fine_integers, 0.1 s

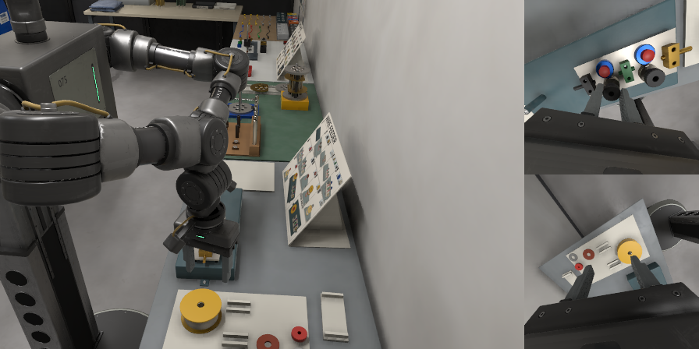R 485 -301 1113, 0 0 -100, -97 24 0, 66. L 402 45 961, 0 0 -100, -50 -87 0, 30. Camera 613 -855 1705, -5 84 -54, 100 8 4
48534,-30093,111273,19298,-24774,-10,6630,40208,4469,96060,30354,-8089,3,2956

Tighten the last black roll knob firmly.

48522,-30085,111279,19275,-24792,-8,6630,40223,4455,96054,30349,-8117,3,2545
